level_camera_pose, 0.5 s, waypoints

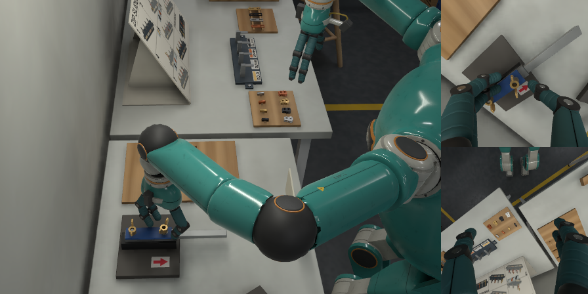R 232 730 1063, 0 100 0, -47 0 -88, 126, tips 0 -75 146, 12 74 147, -12 74 147. L -90 897 691, 0 100 0, 77 0 -63, 44, tips 0 31 145, 12 -30 147, -12 -30 146. Camera 971, 2 69 72, 100 -3 0
R558682516500600500453500412126t500500500i500500500m500500500 L478724423500600500577500437044t500500500i500500500m500500500

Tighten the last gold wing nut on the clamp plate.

L478724423500600500595500532044i500499500m500499500
